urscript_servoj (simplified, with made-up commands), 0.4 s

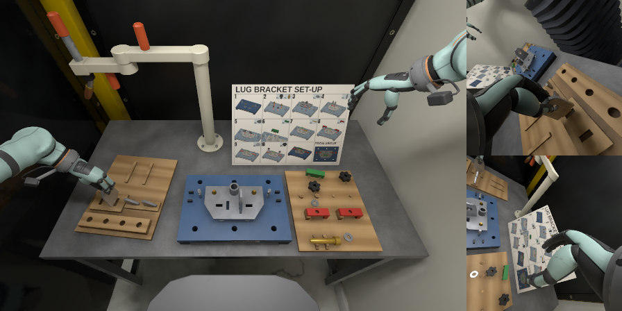R joints 48 80 -35 103 116 -74 12, 481 -315 353, -1 0 -100, 76 65 -1, 60, tips 13 3 104, 18 76 105, 3 76 105. L joints 37 67 -53 69 145 -86 -78, 412 395 111, 0 0 -100, 11 99 0, 3, tips 12 -33 105, 19 -49 105, 6 -48 105. Torso joints 365. Base. Head 0 50. Camera 83 1 690, 62 0 -78, 0 -100 0
right: servoj([0.8345, 1.4034, -0.6046, 1.7968, 2.0295, -1.2956, 0.2069])
right: rq_move(64)
right: set_thumb([0.013, 0.003, 0.104])
right: set_index([0.018, 0.076, 0.105])
right: set_middle([0.003, 0.076, 0.105])
left: servoj([0.6419, 1.1747, -0.9168, 1.2099, 2.5299, -1.5068, -1.3690])
left: rq_move(246)
left: set_thumb([0.012, -0.033, 0.105])
left: set_index([0.019, -0.049, 0.105])
left: set_middle([0.006, -0.048, 0.105])
set_torso([0.365])
set_base([0.000, 0.000, 0.0000])
set_head([0.0016, 0.8714])

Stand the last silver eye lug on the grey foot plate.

right: servoj([0.8327, 1.4052, -0.6035, 1.7983, 2.0300, -1.2941, 0.2060])
right: rq_move(65)
right: set_index([0.017, 0.076, 0.105])
left: servoj([0.6536, 1.2303, -0.9051, 1.2958, 2.5457, -1.5121, -1.3082])
left: rq_move(255)
left: set_thumb([0.014, -0.050, 0.098])
left: set_index([0.018, -0.040, 0.102])
left: set_middle([0.004, -0.041, 0.102])
